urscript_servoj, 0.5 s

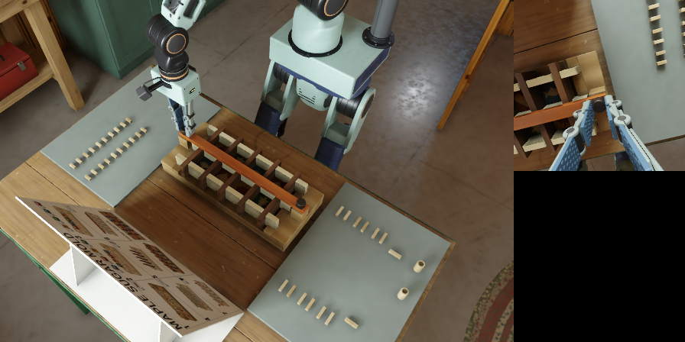R joints 17 24 2 115 -1 41 -14, 445 -113 114, 0 0 -100, 0 -100 0, 21. Torso joints 405. Base. Camera 935 483 999, -46 -34 -82, -61 79 1
servoj([0.3036, 0.4116, 0.0424, 2.0139, -0.0190, 0.7191, -0.2481])
rq_move(217)
set_torso([0.405])
set_base([0.000, 0.000, 0.0000])

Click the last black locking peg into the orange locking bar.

rq_move(185)
